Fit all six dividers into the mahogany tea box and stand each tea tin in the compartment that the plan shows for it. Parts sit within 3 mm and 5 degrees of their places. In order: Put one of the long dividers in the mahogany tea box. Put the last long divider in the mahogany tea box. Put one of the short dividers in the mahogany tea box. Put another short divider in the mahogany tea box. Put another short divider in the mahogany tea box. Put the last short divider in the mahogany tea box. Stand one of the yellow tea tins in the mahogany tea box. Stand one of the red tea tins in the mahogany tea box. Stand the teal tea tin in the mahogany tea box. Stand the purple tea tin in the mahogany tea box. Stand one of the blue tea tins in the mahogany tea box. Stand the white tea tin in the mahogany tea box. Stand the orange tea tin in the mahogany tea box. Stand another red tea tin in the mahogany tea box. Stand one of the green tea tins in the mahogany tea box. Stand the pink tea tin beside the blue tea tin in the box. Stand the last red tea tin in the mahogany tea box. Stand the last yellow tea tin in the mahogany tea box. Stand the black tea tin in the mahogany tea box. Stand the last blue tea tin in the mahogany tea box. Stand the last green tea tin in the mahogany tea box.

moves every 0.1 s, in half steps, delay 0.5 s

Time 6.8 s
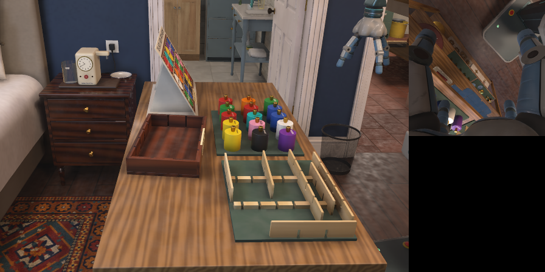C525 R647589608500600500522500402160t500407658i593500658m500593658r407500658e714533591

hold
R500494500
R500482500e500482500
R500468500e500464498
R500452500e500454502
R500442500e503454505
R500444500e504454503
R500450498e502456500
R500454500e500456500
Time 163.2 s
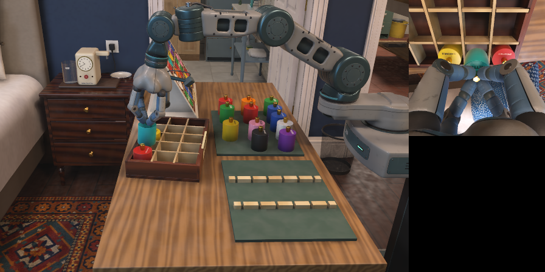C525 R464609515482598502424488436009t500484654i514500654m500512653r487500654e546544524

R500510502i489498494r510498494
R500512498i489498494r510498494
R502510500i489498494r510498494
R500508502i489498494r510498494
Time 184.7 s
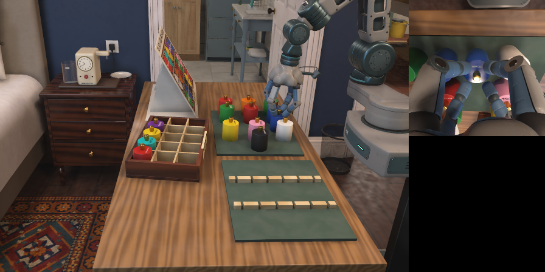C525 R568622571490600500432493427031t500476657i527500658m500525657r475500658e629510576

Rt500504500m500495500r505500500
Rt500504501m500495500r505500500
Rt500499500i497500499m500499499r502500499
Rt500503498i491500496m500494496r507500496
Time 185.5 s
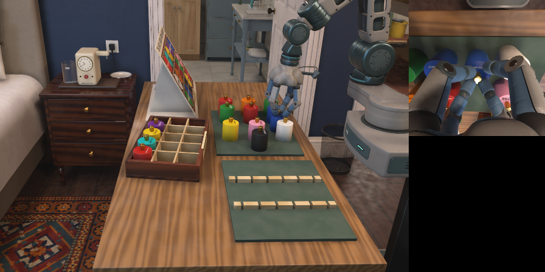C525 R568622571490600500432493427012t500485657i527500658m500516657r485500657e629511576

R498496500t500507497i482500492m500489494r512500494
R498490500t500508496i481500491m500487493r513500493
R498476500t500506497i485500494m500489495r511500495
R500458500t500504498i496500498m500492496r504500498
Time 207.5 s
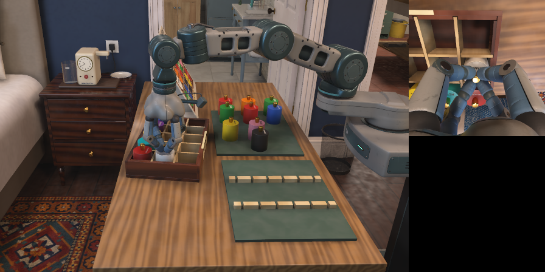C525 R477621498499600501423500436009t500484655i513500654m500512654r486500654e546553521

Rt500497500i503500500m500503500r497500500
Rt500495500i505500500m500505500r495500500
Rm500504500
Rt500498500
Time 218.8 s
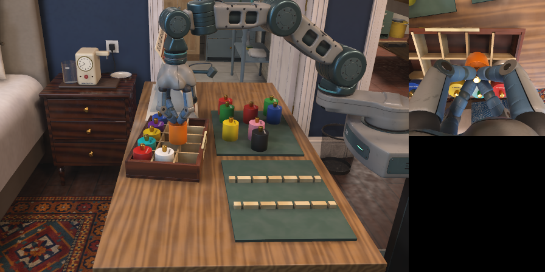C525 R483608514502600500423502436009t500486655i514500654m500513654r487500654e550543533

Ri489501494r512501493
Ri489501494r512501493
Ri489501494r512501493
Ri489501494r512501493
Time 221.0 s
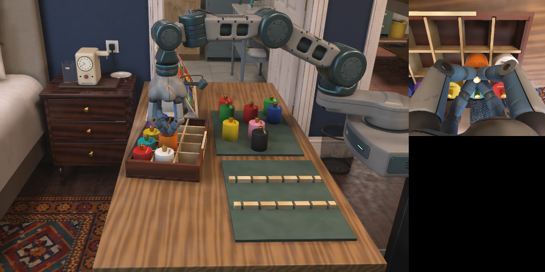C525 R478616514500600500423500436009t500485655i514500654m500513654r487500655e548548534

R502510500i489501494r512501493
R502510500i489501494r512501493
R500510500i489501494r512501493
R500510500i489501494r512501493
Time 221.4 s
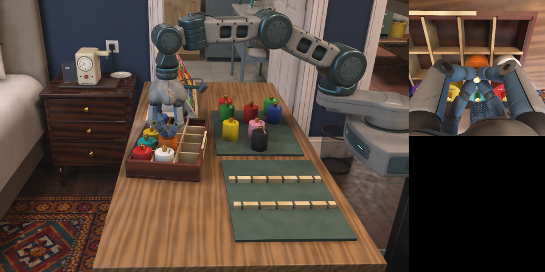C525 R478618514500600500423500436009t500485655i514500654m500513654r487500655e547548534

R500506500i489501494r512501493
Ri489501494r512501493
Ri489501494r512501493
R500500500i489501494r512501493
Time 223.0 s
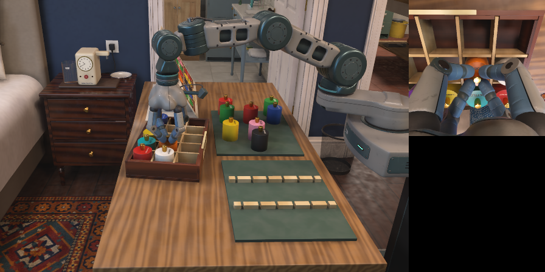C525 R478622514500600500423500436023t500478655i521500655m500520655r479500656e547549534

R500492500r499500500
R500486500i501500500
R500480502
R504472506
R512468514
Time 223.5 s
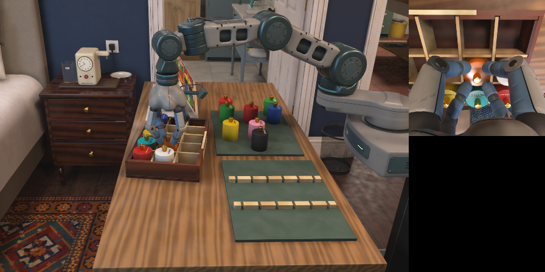C525 R478621514500600500423500436034t500474658i526500657m500526657r474500657e547549534

R531470533
R549476553500498500500
R562482569
R566488572500496498500
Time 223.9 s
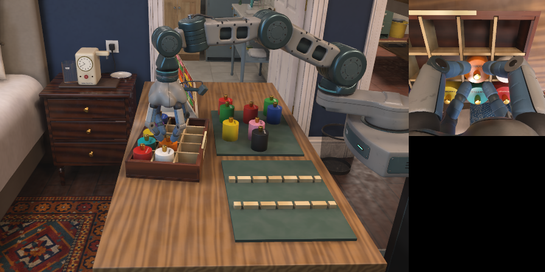C525 R479618514500600500423500436034t500474658i526500657m500527657r474500657e548547534

R568496572
R570498572500496498500
R570498572500496498500e563468554
R570500572500496498500
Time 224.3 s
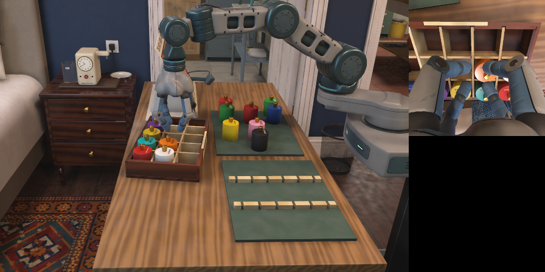C525 R488612524500600500424499436034t500474658i527500657m500527657r473500657e557537543

R568500572500496498500
R568498574500496498500
R566500572500496498500
R566500572
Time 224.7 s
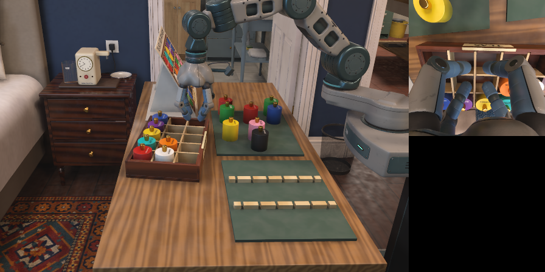C525 R501611538500600500425500433034t500474658i527500657m500527657r473500657e571528556

R566500572500496500500
R570500574
R568500574500496498500
R564502570500496498500
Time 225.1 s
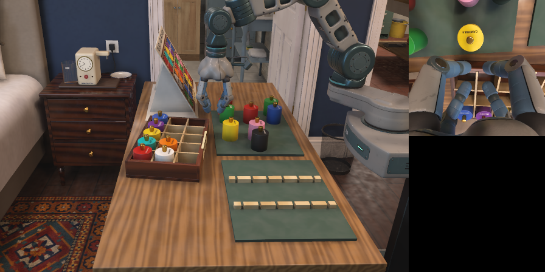C525 R517611555500600500428500431034t500474658i527500657m500527657r473500657e585522565

R558504563502496498500
R553508557
R541514545
R531518533500500500500
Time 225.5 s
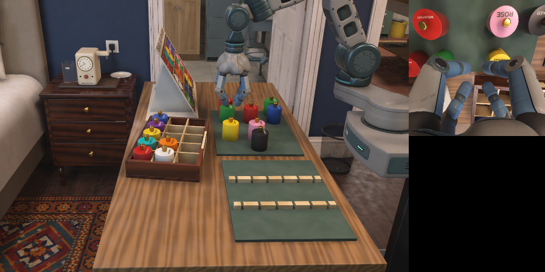C525 R530611569500600500429499429034t500474658i527500657m500527657r473500657e598518573

R521516524
R516512518
hold
hold
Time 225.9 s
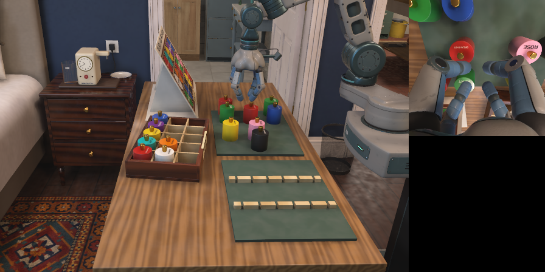C525 R543613583500600500431500428034t500474658i527500657m500527657r473500657e607516578

R500500500
hold
hold
R498506500500498500500
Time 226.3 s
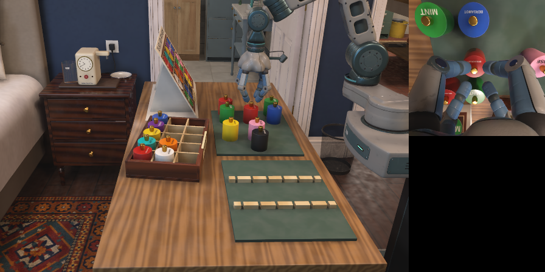C525 R547616587500600500431500428034t500474658i527500657m500527657r473500657e609515580

R498512502
R498520502
R498524502
R498522500
R500516500e494510504
R502508500
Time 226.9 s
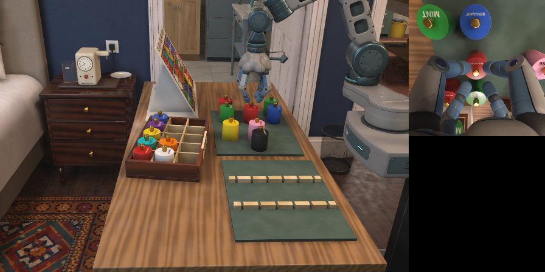C525 R546617587500600500432500427034t500474658i527500657m500527657r473500657e608516580

R502502500500500500500
hold
Rt500506500i496500500m500495500r505500500
R500500500
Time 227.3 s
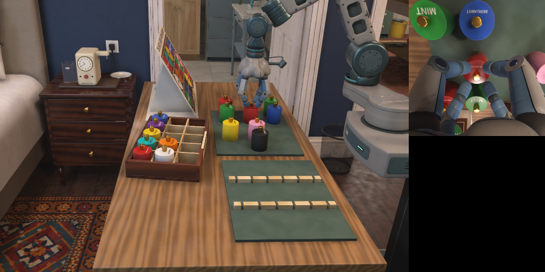C525 R546621587500600500432500427034t500474658i527500657m500527657r473500657e606517580

Ri496500500r505500500
Rt500500499i496500500m500500499r499500500
Rt500506497i495500498m500493497r506500497
Rt500507497i494500497m500491496r507500497
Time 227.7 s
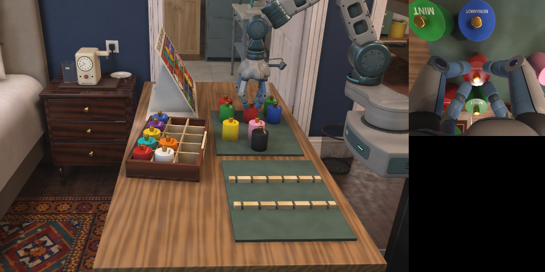C525 R546622588500600500432500427033t500474658i526500657m500526657r474500657e606518580

hold
Rt500504499i496500498m500495498r505500498
Rt500503499i496500498m500496498r505500498
Rt500503499i495500498m500495498r505500498
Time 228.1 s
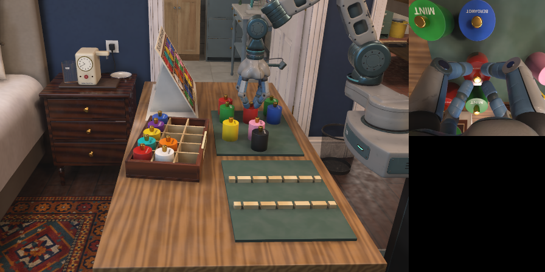C525 R546622588500600500432500427027t500477657i521500657m500523657r477500657e606518580

Rt500503499i495500498m500494498r506500498
Rt500504498i494500497m500494497r506500497
Rt500505498i493500497m500493497r507500496
Ri492500496m500492496r508500495
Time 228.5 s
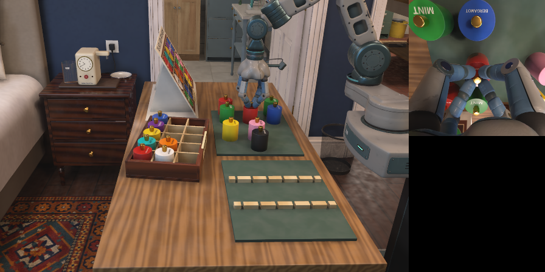C525 R546622587500600500432500427013t500485655i516500654m500516654r485500654e606518580

R500494500t500505498i492500496m500491496r509500496
R500486500
R498470500
R498454500
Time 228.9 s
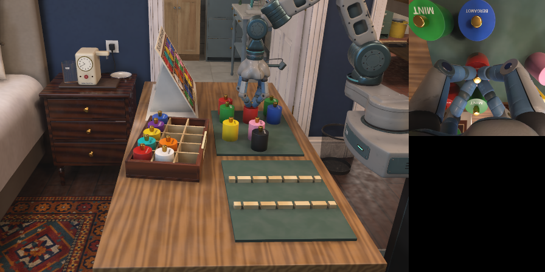C525 R546622587500600500432500427010t500486655i515500654m500515654r486500654e606518580

R496444496t500506497i491500496m500491495r509500495
R492440492i490500495m500490494r510500494
R482448480
R467464467500502500500
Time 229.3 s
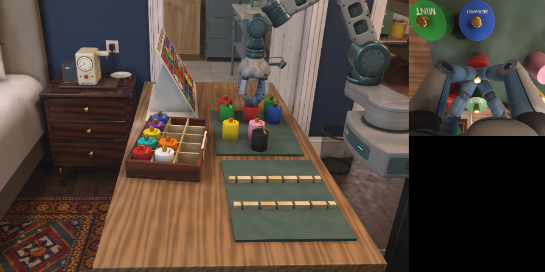C525 R546618588500600500432500427009t500486655i514500654m500514654r486500654e607517580

R453480451m500490495
R443492443500504498500
R438500437
R436504436500504500500
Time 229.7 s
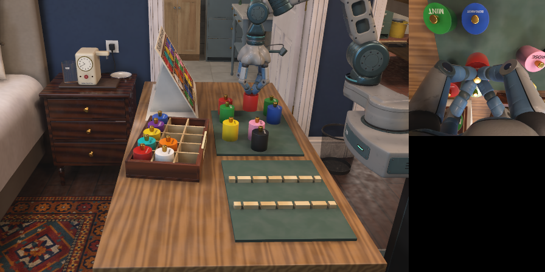C525 R544607586500600500432500427009t500486655i514500654m500514654r487500654e611515579

R436506434502504500500
R438506435502504500500
R438504435500504500500
R438502437500504500500
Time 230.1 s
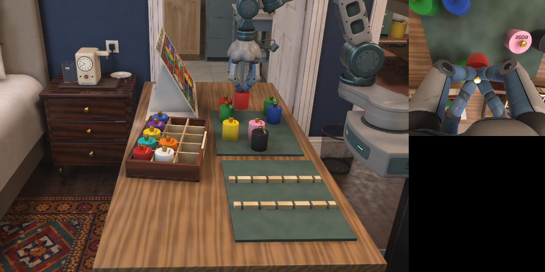C525 R533605574501600500430501429009t500486655i514500654m500514654r487500654e601516574

R436502438500504502500
R438504435500504502500e443532463
R440504437500504500500
R440504437500504500500
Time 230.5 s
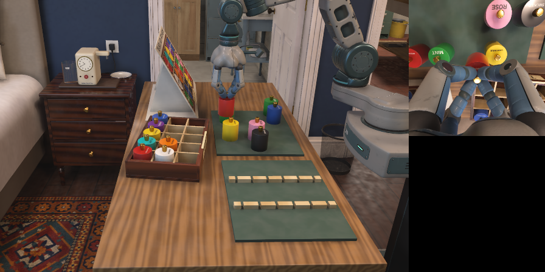C525 R519606560502600501428502431009t500486655i514500654m500514654r487500654e587520567

R438504435
R438504435502504502500
R441502441
R443504447500504500500
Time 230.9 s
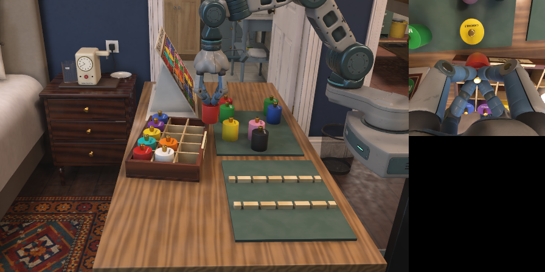C525 R506606547502600501426502433009t500486655i514500654m500514654r487500654e574527559

R447504465
R452506485
R462504497
R472504501
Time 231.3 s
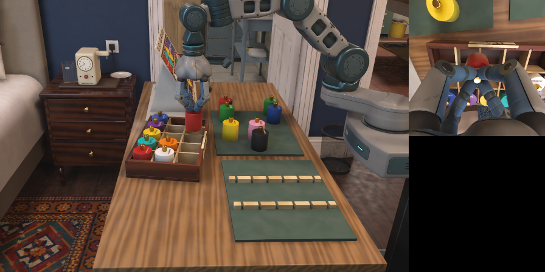C525 R493607534502600502424503435009t500486655i514500654m500514654r487500654e561534548

R482502500
hold
hold
hold
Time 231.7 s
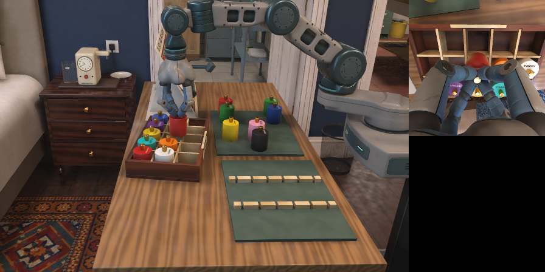C525 R482608529503600501423503436009t500486655i514500654m500514654r487500654e552542542

hold
hold
R500502500500500502500
R498506500502500502500
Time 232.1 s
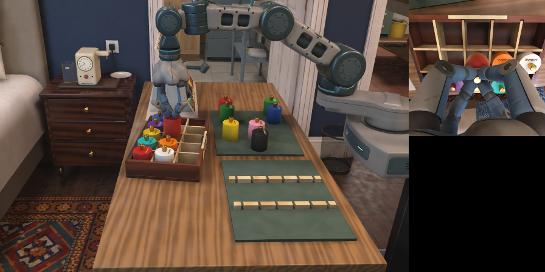C525 R480608529503600501423503436009t500486655i514500654m500514654r487500654e550544540

R498508500502500502500
R500510498
R502512500
R500510500
R498512500
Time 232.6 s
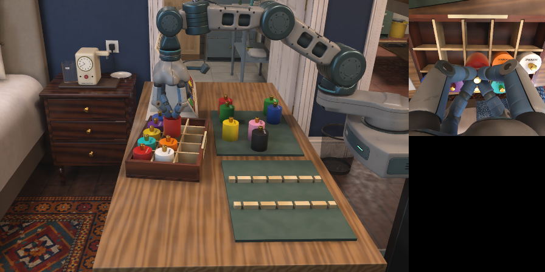C525 R480609529502600502423502436009t500486655i514500654m500514654r487500654e550543540

R500512500
R500510500
R500510500
R500510500
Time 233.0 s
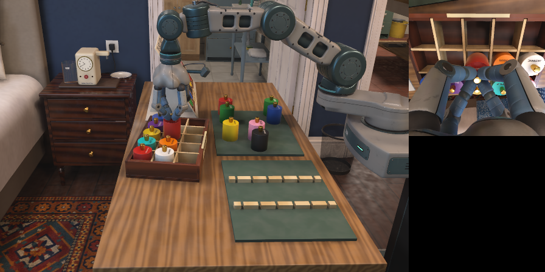C525 R480612529501600502423502436009t500486655i514500654m500514654r487500654e550544540

R500510500
R500510500
R500510500
R500510500
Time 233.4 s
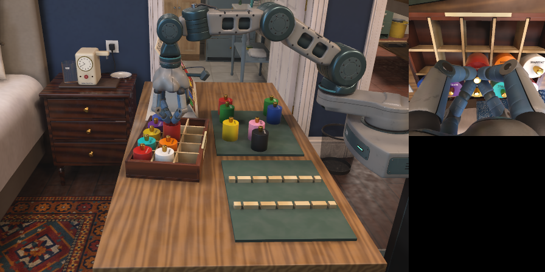C525 R480614529501600502423502436009t500486655i514500654m500514654r487500654e550544540

R500510500
R500510500
R500510500
R500510500
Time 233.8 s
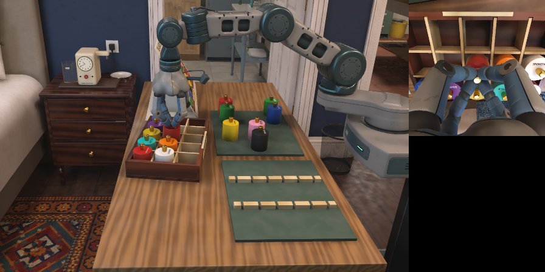C525 R480617529501600502423502436009t500486655i514500654m500514654r487500654e550545541

R500510500
R500510502
R500510502
R500510500
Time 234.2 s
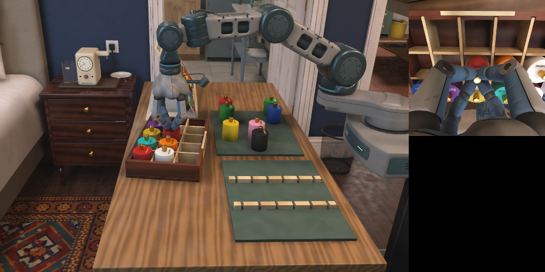C525 R480619529501600502423502436009t500486655i514500654m500514654r487500654e550546541

hold
hold
R502500500
R502502500t500504498i493499497m500492496r507499496
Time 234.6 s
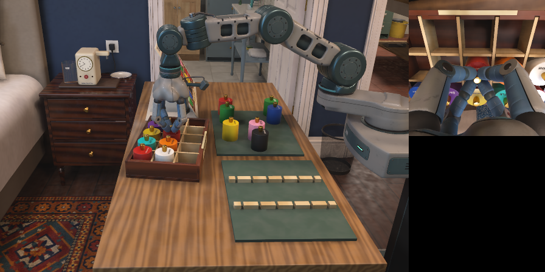C525 R480621529501600502423502436009t500486655i514500654m500514654r487500654e549546541

R502502498t500501499i498500499m500497499r503500499
Rt500499500i501500500m500501500r499500500
Rt500497500i503500500m500503500r497500500
R502502500t500495500i505500500m500505500r495500500
Rt500490501i510500501m500510501r491500501
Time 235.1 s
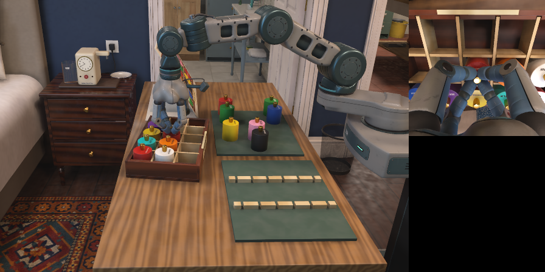C525 R480622529501600502423502436009t500486655i514500654m500514654r487500654e549546541

Rt500491502i508500503m500510503r489500503
Ri506500503m500507503r492500503
Ri503500502m500506503r496500502
R500500500t500499501i502500501m500505503r497500501
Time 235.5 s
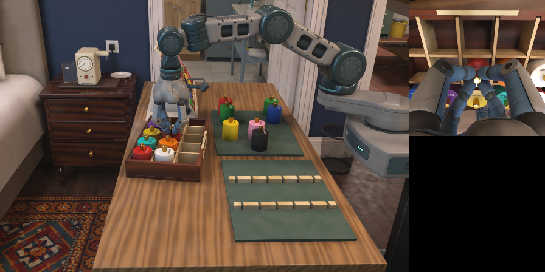C525 R480622529501600502423502436014t500483655i517500654m500517654r483500654e550546541

R500500500m500506503
R500498500t500499500r498500501
R500496500e500506504
R500490500r501500500
